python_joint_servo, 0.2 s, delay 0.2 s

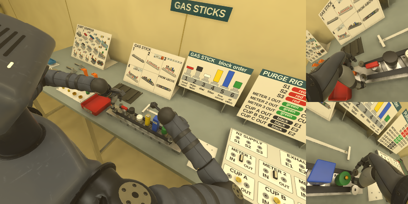R joints 54 40 -62 120 29 -103 79, 514 -175 912, 0 -3 -100, 94 -34 1, 17, tips 16 24 124, 16 68 125, 7 43 67, -10 42 59, -22 41 53. L joints 70 51 -79 127 41 -93 87, 486 189 927, -1 0 -100, -97 -26 1, 51, tips 15 -2 124, 15 -92 126, 6 -43 74, -10 -40 66, -22 -39 59. Torso joints 678. Base. Camera 32 -277 1520, 67 34 -66, 52 -85 8
right.servo_j([0.939, 0.700, -1.074, 2.092, 0.500, -1.797, 1.380])
right.gripper.move(0.017)
right.move_thumb(0.016, 0.024, 0.124)
right.move_index(0.016, 0.068, 0.125)
right.move_middle(0.007, 0.043, 0.067)
right.move_ring(-0.010, 0.042, 0.059)
right.move_little(-0.022, 0.041, 0.053)
left.servo_j([1.221, 0.891, -1.372, 2.220, 0.710, -1.621, 1.523])
left.gripper.move(0.051)
left.move_thumb(0.015, -0.002, 0.124)
left.move_index(0.015, -0.092, 0.126)
left.move_middle(0.006, -0.043, 0.074)
left.move_ring(-0.010, -0.040, 0.066)
left.move_little(-0.022, -0.039, 0.059)
torso.move(0.678)
base.move(0.000, 0.000, 0.000)

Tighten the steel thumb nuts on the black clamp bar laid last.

right.servo_j([0.958, 0.706, -1.049, 2.118, 0.532, -1.827, 1.366])
right.gripper.move(0.048)
right.move_thumb(0.015, 0.003, 0.124)
right.move_index(0.015, 0.091, 0.125)
right.move_middle(0.007, 0.043, 0.073)
right.move_ring(-0.010, 0.041, 0.065)
right.move_little(-0.022, 0.040, 0.058)
left.servo_j([1.221, 0.890, -1.372, 2.220, 0.710, -1.622, 1.523])
left.move_index(0.015, -0.091, 0.125)
left.move_middle(0.006, -0.043, 0.075)
left.move_little(-0.021, -0.039, 0.059)
